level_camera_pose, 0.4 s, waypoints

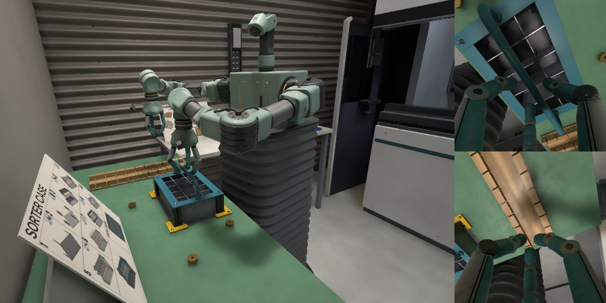R -348 276 1142, -1 100 0, 45 0 89, 14, tips 0 -15 147, 13 7 147, -13 7 146. L -156 336 821, -2 100 -1, -87 -2 -49, 44, tips 0 30 147, 26 -15 147, -26 -15 147. Base. Camera 472, -1 32 95, 100 3 0
R413569535499600500545500589014t500500500i500500500m500500500 L461584455498600499413498451044t500500500i500500500m500500500 B500500500

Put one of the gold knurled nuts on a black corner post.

R413569536499600500545500589014t500501500i501500500m499500500 L470575452498600498421498438044i501499500m499499500
